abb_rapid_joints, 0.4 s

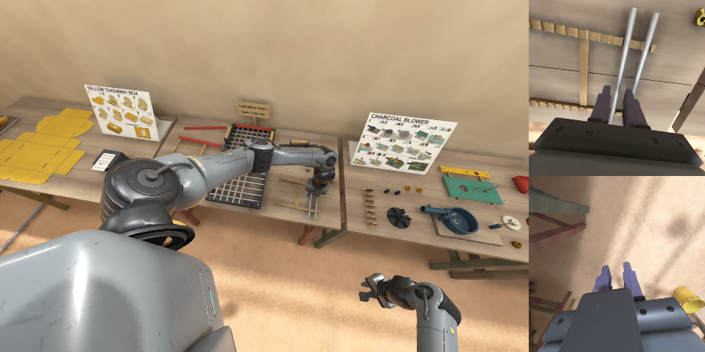R joints 58 10 -79 42 -68 -24 114, 554 -129 875, 0 -1 -100, 0 -100 1, 24. L joints 51 29 -60 46 -70 -29 -33, 552 313 874, 0 -1 -100, 82 -58 0, 24. Torso joints 593. Base. Head 68 60. Camera 185 62 1710, 19 46 -87, 93 -37 0
T_ROB_R: MoveAbsJ [58.2,10.1,-78.7,41.8,-68.4,-24.0,113.9], vmax, fine, tool0;
T_ROB_R: g_MoveTo 23.9;
T_ROB_L: MoveAbsJ [50.5,28.5,-59.7,45.7,-70.2,-29.0,-32.6], vmax, fine, tool0;
T_ROB_L: g_MoveTo 24.0;
Set_torso [593.4];
Set_base [0.0,0.0,0.0];
Set_head [68.0,60.1];

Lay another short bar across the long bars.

T_ROB_L: MoveAbsJ [50.6,27.9,-60.0,44.2,-69.1,-28.6,-33.5], vmax, fine, tool0;
